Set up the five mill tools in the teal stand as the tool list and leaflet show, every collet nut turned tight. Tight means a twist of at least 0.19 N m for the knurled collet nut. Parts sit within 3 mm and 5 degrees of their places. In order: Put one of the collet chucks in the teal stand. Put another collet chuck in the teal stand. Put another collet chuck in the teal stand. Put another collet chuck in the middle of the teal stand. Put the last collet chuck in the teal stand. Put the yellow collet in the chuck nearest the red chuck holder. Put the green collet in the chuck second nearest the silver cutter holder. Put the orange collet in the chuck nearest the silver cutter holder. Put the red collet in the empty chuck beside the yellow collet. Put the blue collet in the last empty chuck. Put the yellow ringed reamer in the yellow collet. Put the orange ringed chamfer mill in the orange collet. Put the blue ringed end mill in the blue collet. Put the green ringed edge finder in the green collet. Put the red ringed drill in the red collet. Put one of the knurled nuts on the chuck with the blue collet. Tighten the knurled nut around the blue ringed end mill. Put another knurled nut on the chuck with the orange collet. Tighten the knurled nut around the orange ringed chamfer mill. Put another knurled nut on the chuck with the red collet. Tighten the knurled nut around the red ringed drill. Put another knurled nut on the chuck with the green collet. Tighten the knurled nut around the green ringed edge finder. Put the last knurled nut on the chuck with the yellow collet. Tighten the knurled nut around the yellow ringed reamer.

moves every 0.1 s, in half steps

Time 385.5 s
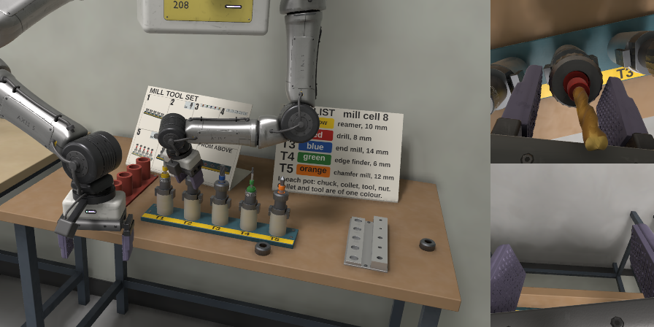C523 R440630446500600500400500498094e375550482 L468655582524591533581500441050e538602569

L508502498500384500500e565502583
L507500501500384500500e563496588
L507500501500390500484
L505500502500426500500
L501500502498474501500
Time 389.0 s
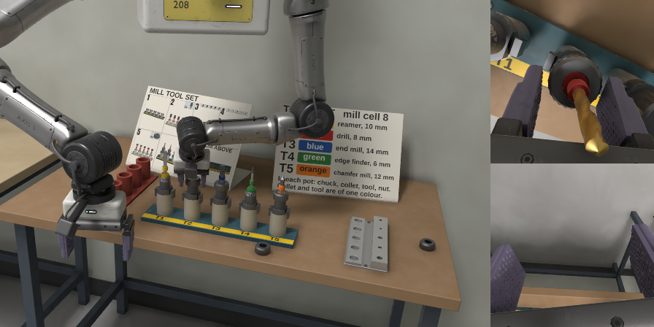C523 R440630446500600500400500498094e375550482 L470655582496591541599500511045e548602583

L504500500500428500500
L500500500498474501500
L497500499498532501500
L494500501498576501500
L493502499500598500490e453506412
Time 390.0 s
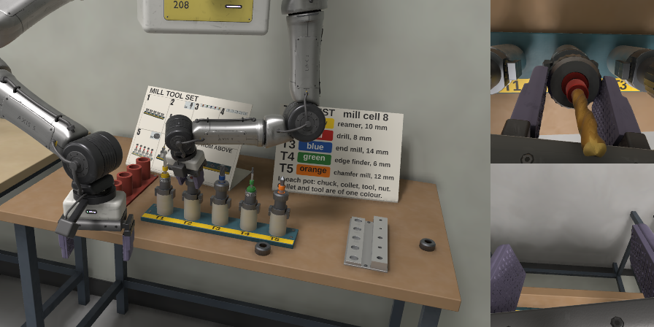C523 R440630446500600500400500498094e375550482 L469656582516592537592500460042e542602573

hold
L498500501500516500500
L498500501500528500500
L497500499500522500500
hold
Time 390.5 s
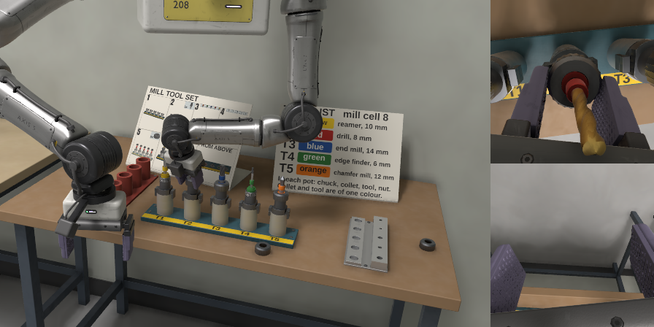C523 R440630446500600500400500498094e375550482 L469656582520592535587500450041e540602571

hold
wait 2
L498500501501518502500
L498500501501530502500
L498500501500526500500
hold
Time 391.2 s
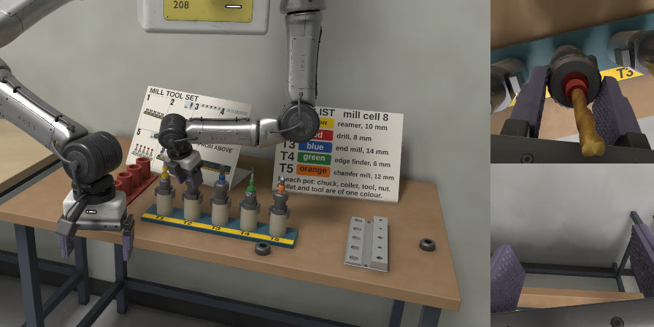C523 R440630446500600500400500498094e375550482 L468656582525592532579500439042e538602569

hold
hold
L500500500500502500514
L500500500500502500508
hold
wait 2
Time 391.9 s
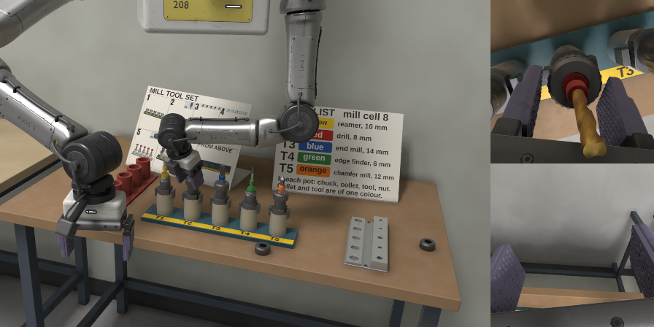C523 R440630446500600500400500498094e375550482 L468656582525592531578500438050e538602569

hold
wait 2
L495478496e498498488
L492450491
L492416491e498494476
L500392496e499486445
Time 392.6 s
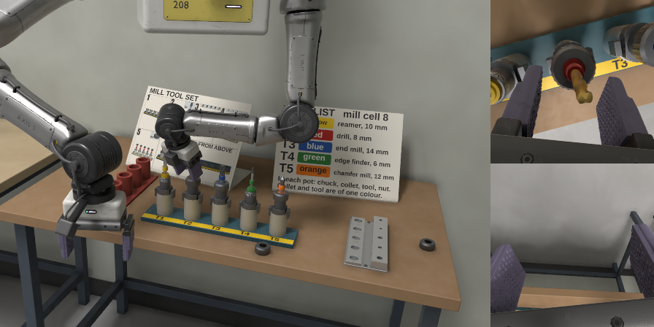C523 R440630446500600500400500498094e375550482 L467646581525592531578500438050e538601566

L519380496e506474409
L542388493500500500514e522460392
L580430492502498499500e558446387
L613476489e593430393
L633508487503496496500e619428422
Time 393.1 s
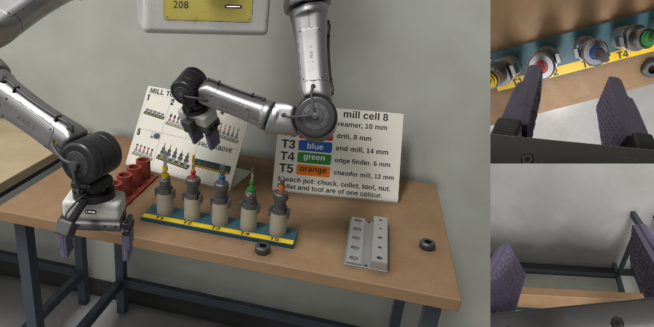C523 R440631446500600500400500498094e375550482 L482624579524592531579500438050e548590540

L635522486502496499500e632438469
L631530488502496499500e641450515
L631528488502496499500e641448538
L628528488502496499500e634438542
L630528487500496500500e623426543
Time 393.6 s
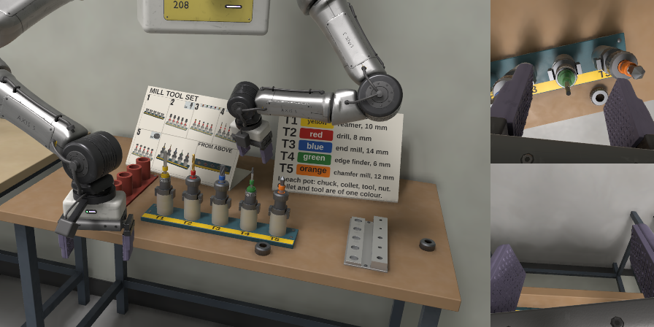C523 R440630446500600500400500498094e375550482 L516631576524591533581500441064e584574542

L628528488500496500500e617430570
L628528488e607430584
L628530488500496500500e593432597
L627528486499496498500e578430589
L628528488499496498500
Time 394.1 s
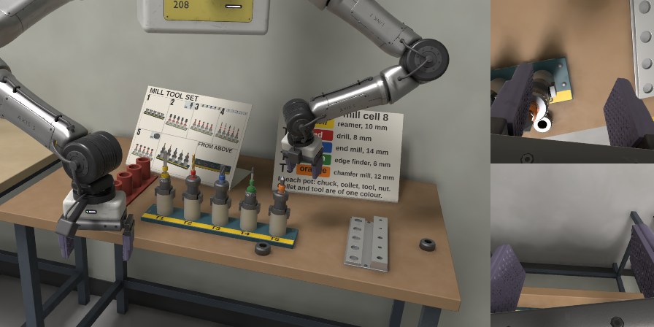C523 R440630446500600500400500498094e375550482 L547638572522591534583501444064e610556563

L628528488
L629528485500498500500
L628528488500496500500
L627528486
L628528488499496498500
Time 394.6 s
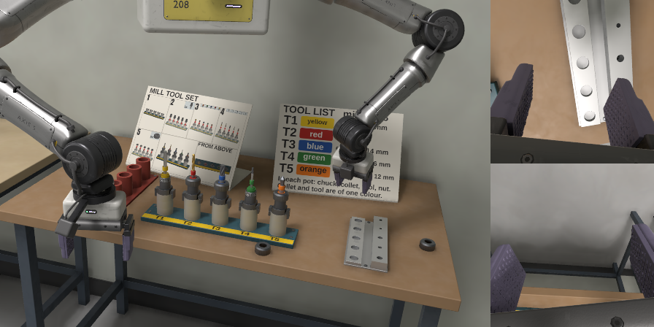C523 R440630446500600500400500498094e375550482 L580645569521591535584501446064e620541577

L627528486
L627528486500496500500
L627528486500496500500
L627528486
L624538488499498498500
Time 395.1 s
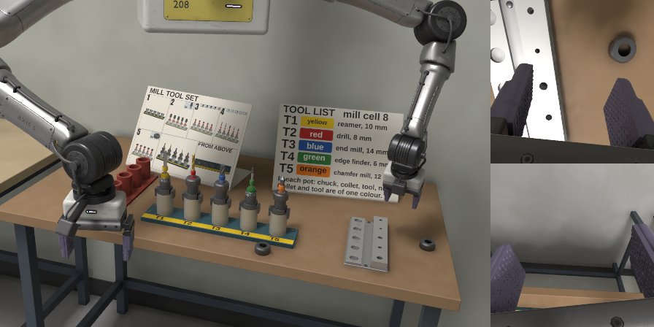C523 R440630446500600500400500498094e375550482 L617654565520591536586501449064e621537581

L615554488499496498500e486534467
L586578490e472564449
L555596492
L523590496
L504568500
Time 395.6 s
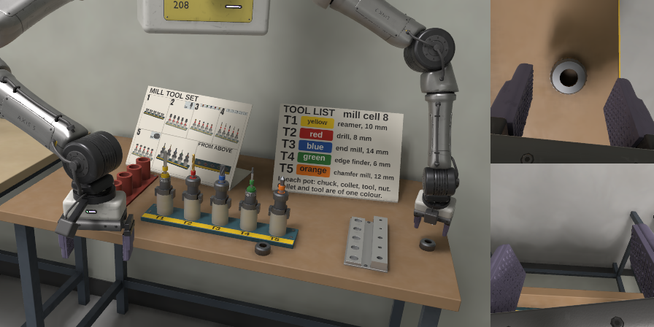C523 R440630446500600500400500498094e375550482 L638673563520591536587500451064e613554571

L500536500
L498514501
hold
hold
L494514494
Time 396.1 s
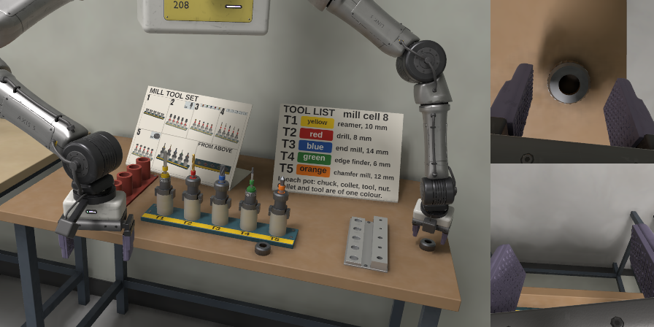C523 R440630446500600500400500498094e375550482 L638678563520591536587500451064e610559569

L491526489498500501500
L490536490
L495536496
L499524498
hold
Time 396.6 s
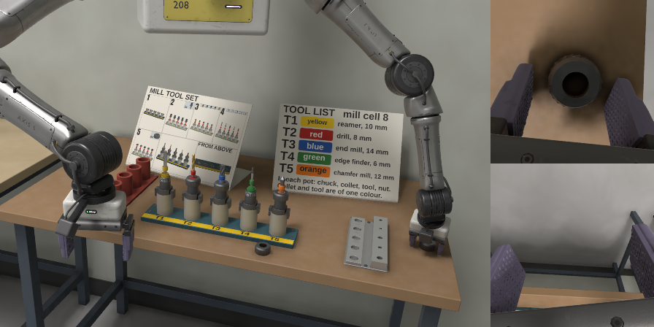C523 R440630446500600500400500498094e375550482 L636685562520592535587500451064e603568567

hold
L500500500500500500468
hold
L500500500
hold
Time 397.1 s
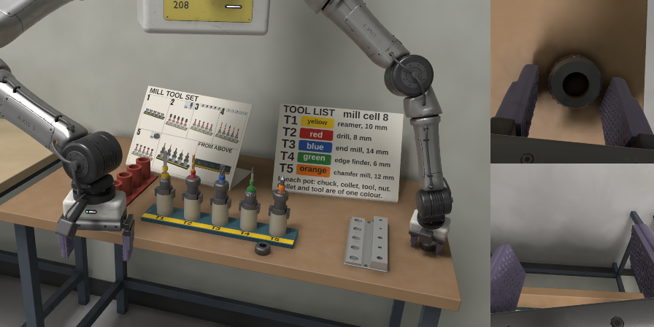C523 R440630446500600500400500498094e375550482 L636685562520592535587500451052e603568567

hold
hold
hold
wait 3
L498476501
L493450499500498500500
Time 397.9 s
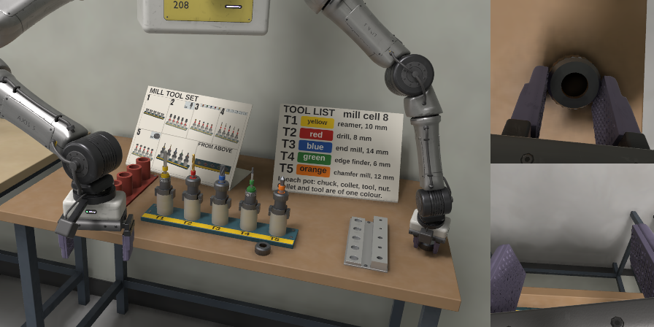C523 R440630446500600500400500498094e375550482 L636684562520592535587500450041e605566568

L476424502500494500500e560412510
L448416506501488502500
L414424510501482502500
L390438512503476501500
L375450510502474499500
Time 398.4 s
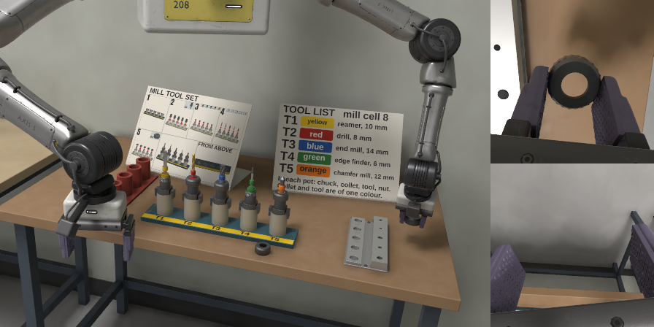C523 R440631446500600500400500498094e375550482 L620665563516592537592500461041e618546573

L374452509500474500500
L375452510501474502500e508484509
L375454510501472502500e504490503
L372454510501472502500e499500498
L373454511500474500500e498506497
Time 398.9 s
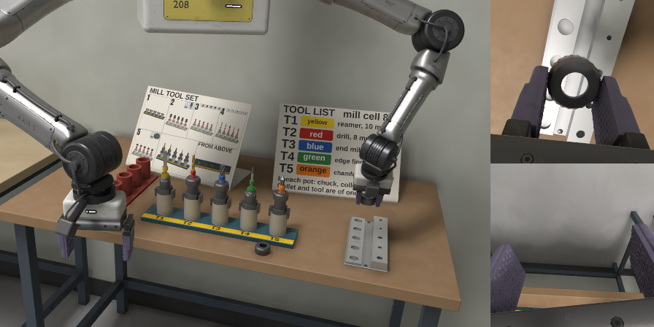C523 R440630446500600500400500498094e375549482 L591654565507592539598500482041e619542575

L373454511500474500500e495512491
L375454510501474502500
L372454510501474502500
L374454509500474500500
L375454510500474500500
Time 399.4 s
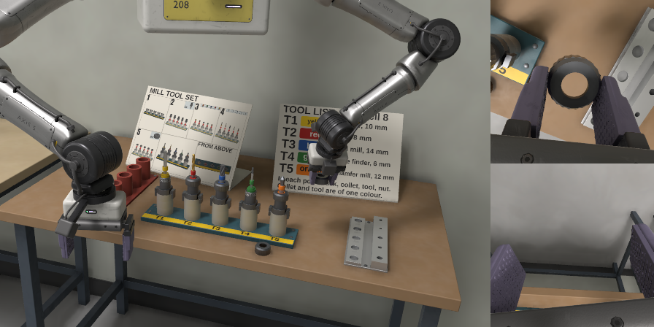C523 R440630446500600500400500498094e375550482 L554641568497592540600500508041e616548572

L377454509501474502500e469546465
L377454509501474502500e463552459
L376454508500474500500e452562460
L379464509500474500500e443568463
L388478508501476502500e436570467
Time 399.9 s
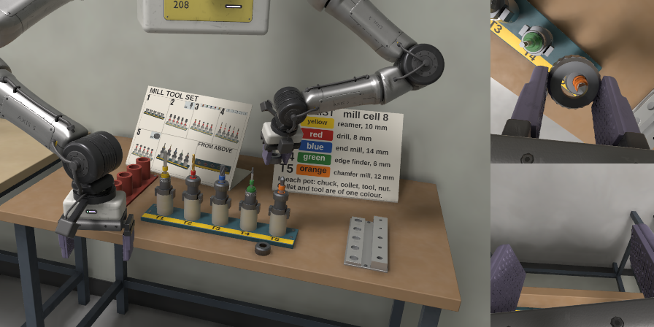C523 R440630446500600500400500498094e375549482 L522629570488592538595500531041e605563562

L422506505501482502500e448556481
L463532504e469534497
L491532500
L500516500
hold
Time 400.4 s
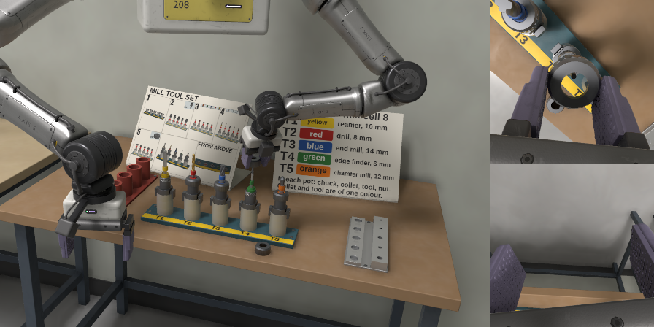C523 R440630446500600500400500498094e375550482 L511633571485591537592500538041e598572560

hold
L503516501
L503534501
L501550502
L500554500
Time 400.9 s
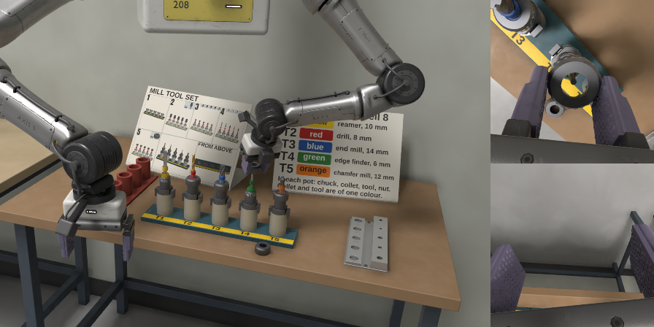C523 R440631446500600500400500498094e375550482 L512638571484591538592500538041e596573561

L502548499
L500536500
L500528500e491506496
L499522498
L501520497
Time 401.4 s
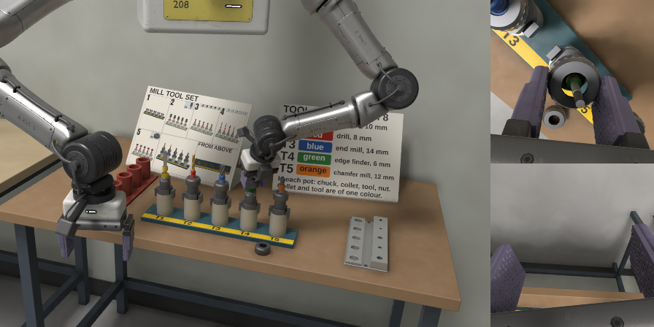C523 R440630446500600500400500498094e375549482 L512650571485591537593500538041e594576561

L500520500
L500522500
L500520500
L500512500
hold
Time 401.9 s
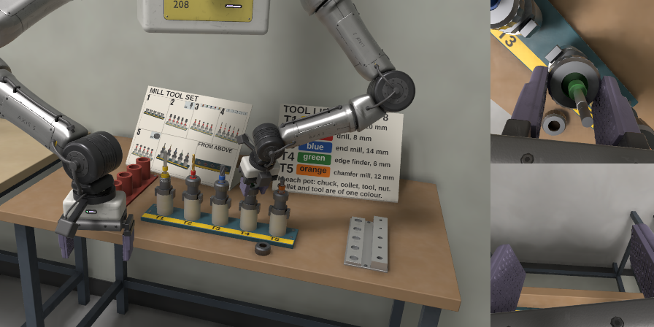C523 R440630446500600500400500498094e375549482 L511654571484591538592500538041e592577562

hold
L500502500499534498500
L497502499499570498500e457508432
L496502500500590500500
L496502500500592500500
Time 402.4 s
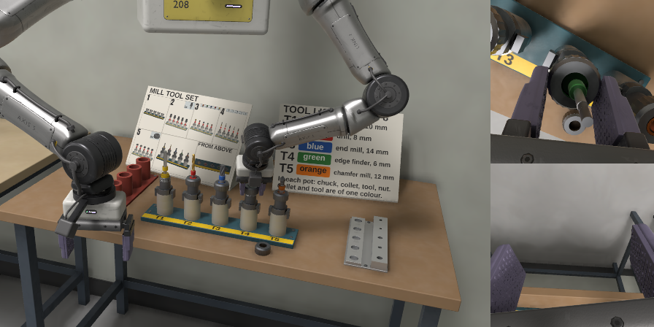C523 R440630446500600500400500498094e375550482 L511654571500591540600500499041e585579551

L497502502500592500500e430508425
L497502502500594500500e434512443
L497502504500594500500e442520475
L497502504500588500515e451522495
L499502503500558500509
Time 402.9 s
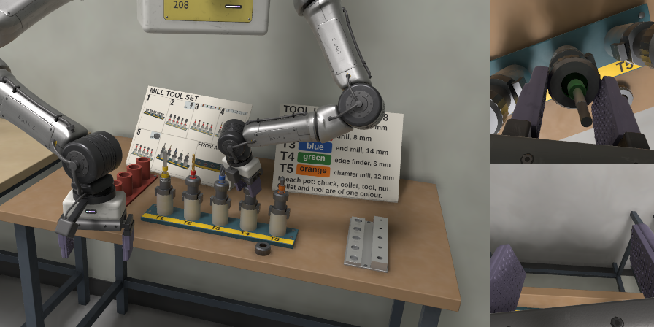C523 R440630446500600500400500498094e375550482 L510654572528592529572500431041e570582540

L501502502500526500500
hold
hold
L500500500500500500500
hold
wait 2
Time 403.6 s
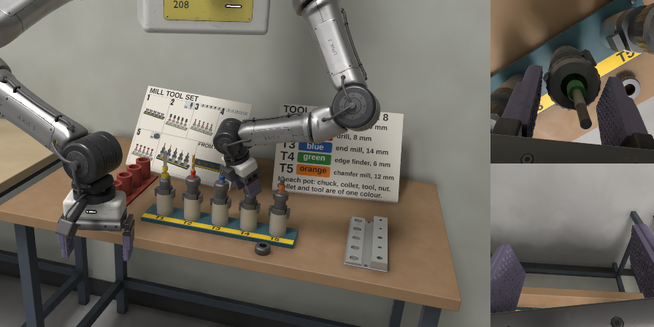C523 R440630446500600500400500498094e375550482 L510654572533591523558500418050e568583539

L502500499500456500500
L505500497500410500500
L510500497500386500500
L506500499500384500500e579490584
L504500500500382500500
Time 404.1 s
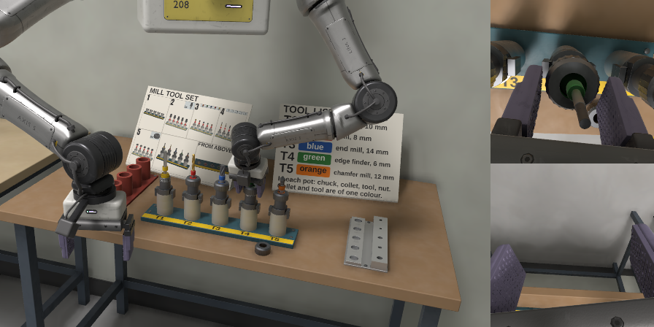C523 R440630446500600500400500498094e375550482 L511654571510591539597500477050e582582554

L506500499498388501484
L507502501498426501500e543488561
L503500501500476500500
L494500497500536500500
L493500499500584500500
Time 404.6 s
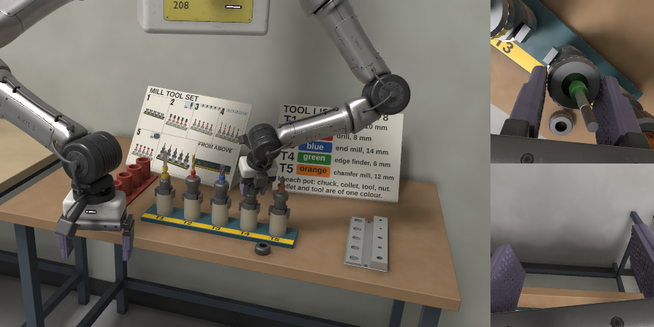C523 R440630446500600500400500498094e375550482 L511654571490592539596500527043e589581564

L494500501501610502500e437512412
L494500501501616502500
L495500503500618500500e420506414
L496500505500612500514
L499500503503574501508
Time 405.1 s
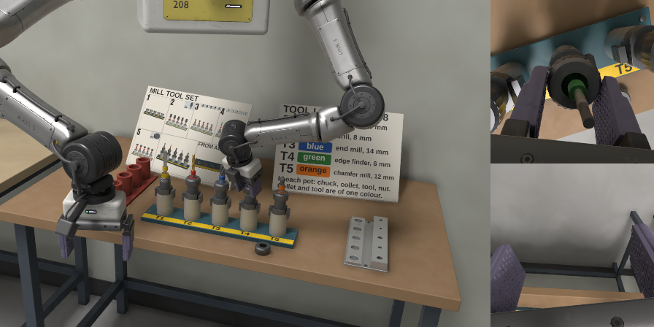C523 R440630446500600500400500498094e375550482 L510655572530592527569499427042e571583542

L501500502503524501500
L503500498501462502500
L503500496500414500500e561496551
L506500499500390500500
L506500499500384500500
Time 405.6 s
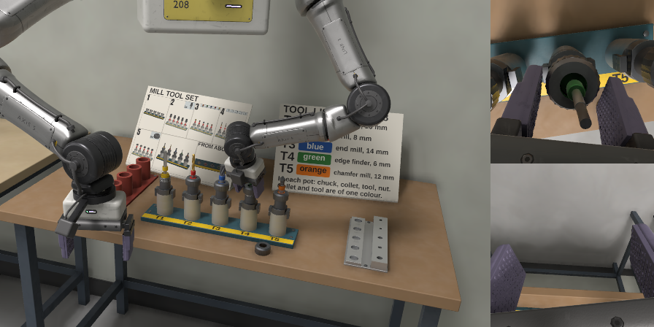C523 R440630446500600500400500498094e375550482 L510655571518591536590499457050e578583550

L507500501501382502500e576486590
L506500499498388501484
L504500500498426501500
L503500501500474500500
L498500501500536500500
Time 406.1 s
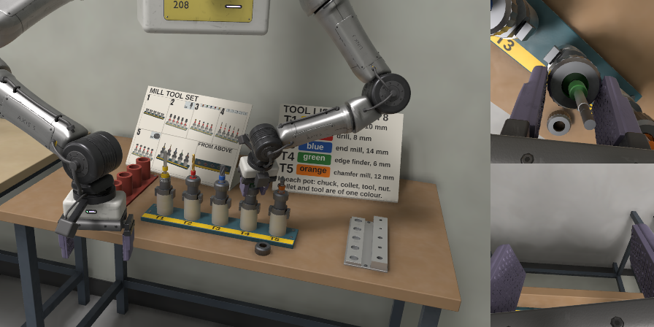C523 R440630446500600500400500498094e375550482 L511654571488591539595500530042e591580567

L496502500500584500500e453512425
L494502501500610500500
L494500501500618500500
L495500503501618502490e423508415
L497500504501610502514
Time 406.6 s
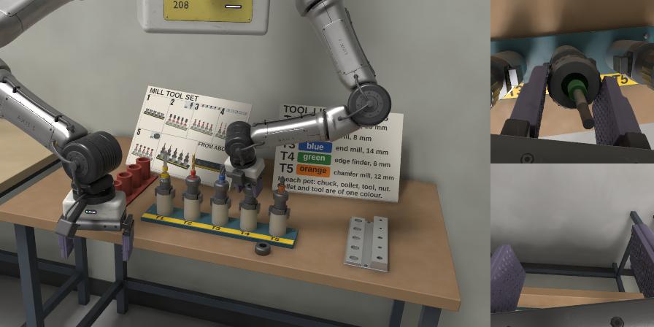C523 R440631446500600500400500498094e375550482 L510655572524592532582499442042e575583546

L499500503501572502508
L501500502502524499500
L503500498502464499500
L503500496501414502500e560494549
L506500499499388503500
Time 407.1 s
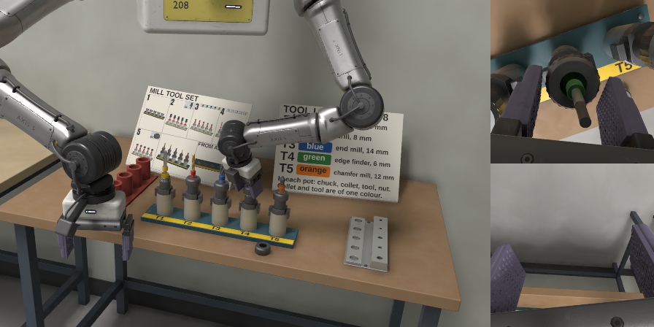C523 R440630446500600500400500498094e375550482 L510655571525591532580500440050e574583546

L506500499498382501500
L505500502500382500500e574488591
L504500500501390502484
L503500498501426502500
L503500501500474500500
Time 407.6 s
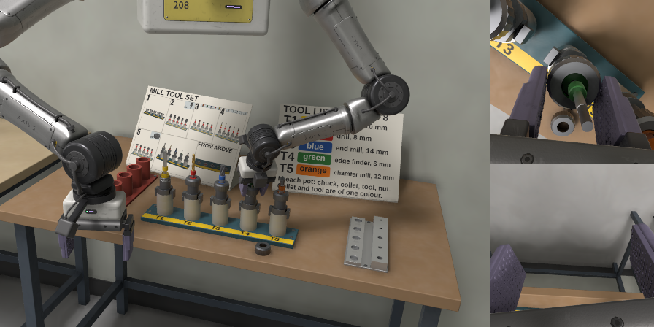C523 R440631446500600500400500498094e375550482 L511655571488591539596500528042e591581566

L498500501500536500500
L496500500498584501500e454510427
L496502500500610500500
L494502501500616500500
L495500503500618500500e421508416
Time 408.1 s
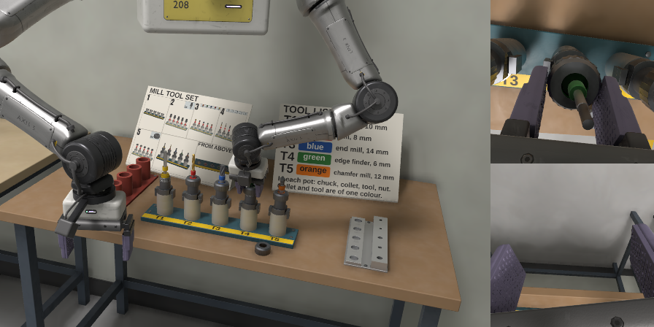C523 R440630446500600500400500498094e375550482 L510655571516591537592500461042e579583551

L497500504500610500514
L498500501500572500508
L500500500500524500500
L503500498501464502500
L503500498501416502500e560496549
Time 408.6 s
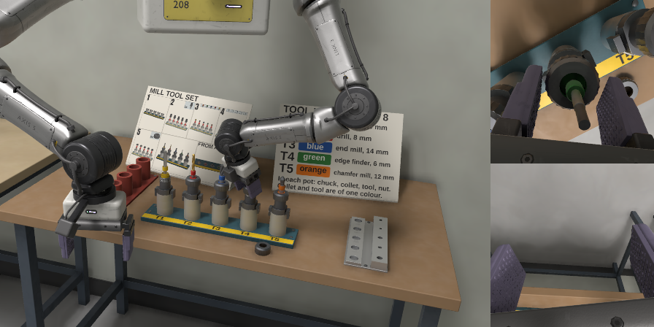C523 R440630446500600500400500498094e375550482 L510655572532592524562499421050e571584543

L506500499500388500500
L506500499500382500500
L505500502500382500500e573486590
L507500501500388500484
L503500498500426500500
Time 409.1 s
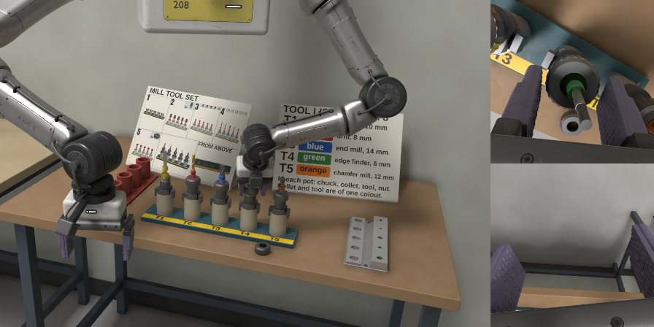C523 R440630446500600500400500498094e375550482 L511655571493592540598499518050e589581564

L500500500499476503500
L496502500498536501500
L496502500498584501500e454512427
L494502501500610500500
L494500501501618502500
